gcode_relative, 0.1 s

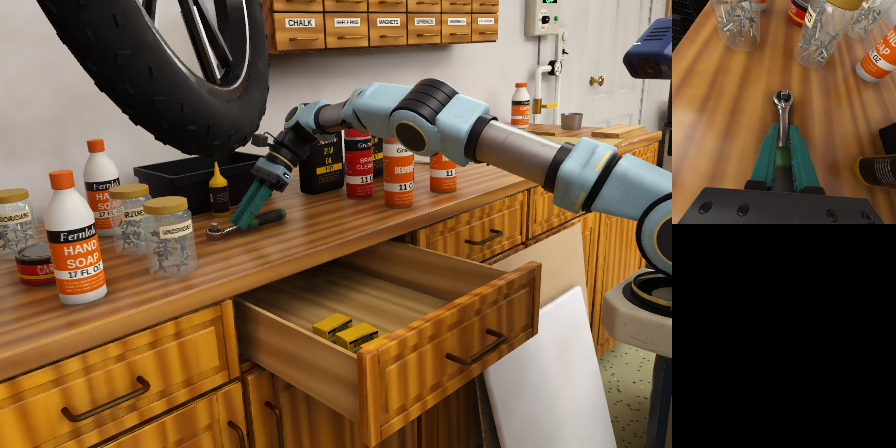R 357 -895 191, 67 -13 -73, -2 -99 15, 16. Camera 978 92 516, -64 -71 -29, -73 68 -5

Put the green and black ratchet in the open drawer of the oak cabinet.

G91 G1 X0.0 Y0.0 Z0.0 A0.0 B0.0 C0.0 S0.0
